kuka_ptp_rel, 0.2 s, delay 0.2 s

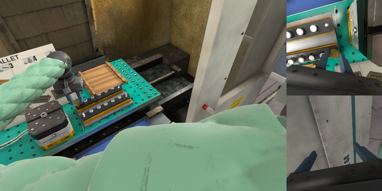R joints -28 53 -54 113 -69 -50 16, 239 -275 725, 81 8 -58, -57 -10 -81, 110. L joints 58 56 -73 96 72 -82 -163, 770 396 1019, 0 0 -100, 36 93 0, 32. Torso joints 930. Base. Camera 135 370 1568, 64 -32 -70, -49 -87 -4

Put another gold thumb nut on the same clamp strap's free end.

L: PTP_REL {A1 0.01, A2 0.81, A3 0.86, A4 2.94, A5 0.17, A6 -1.42, A7 7.30}
